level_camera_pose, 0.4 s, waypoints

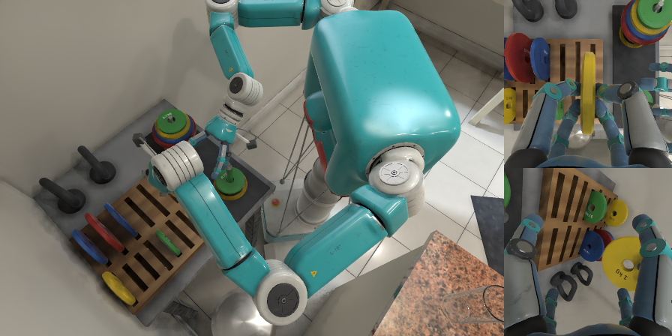R -115 716 404, -51 62 -59, -70 -70 -14, 126, tips 0 -70 123, 70 0 123, 0 70 124, -70 0 123. L -199 657 326, -37 87 33, 1 -36 93, 17, tips 0 15 122, 15 0 122, 0 -16 123, -16 0 123. Base. Camera 1670, 2 88 47, 100 -2 0
R471679351449562441430430486126t500500500i500500500m500500500r500500500 L450664332463587533501464593017t500500500i500500500m500500500r500500500 B500500500

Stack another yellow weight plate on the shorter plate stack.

R467677349439539431444417503126 L450663332462587533501465594003t500479486i469500475m498533475r534500475
